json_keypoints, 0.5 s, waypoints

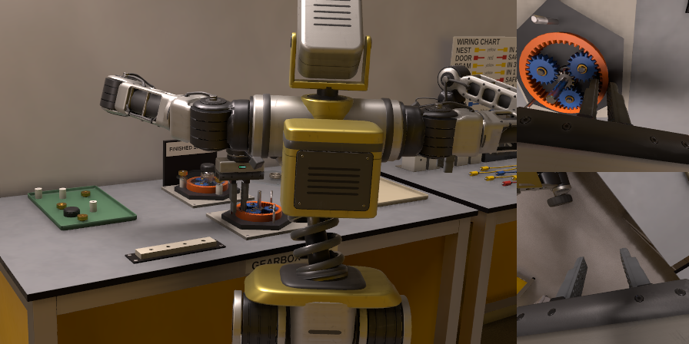R 319 -330 1021, 0 0 -100, 100 0 0, 50. L 330 164 894, 0 0 -100, -25 97 0, 14. Base. Camera -1325 172 1409, 97 -3 -25, -2 -100 4
{"right": {"points": [319.3, -330.6, 1140.6, 284.3, -330.4, 1020.6, 354.2, -330.1, 1020.6]}, "left": {"points": [330.6, 164.5, 1013.7, 326.1, 180.6, 893.7, 334.7, 147.7, 893.8]}, "base": [0.0, 0.0, 0.000]}

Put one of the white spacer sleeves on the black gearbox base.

{"right": {"points": [319.2, -330.6, 1140.6, 284.2, -330.4, 1020.6, 354.2, -330.1, 1020.6]}, "left": {"points": [330.5, 167.0, 1064.8, 326.2, 183.0, 944.8, 334.8, 150.1, 944.9]}, "base": [0.2, 0.1, 0.000]}
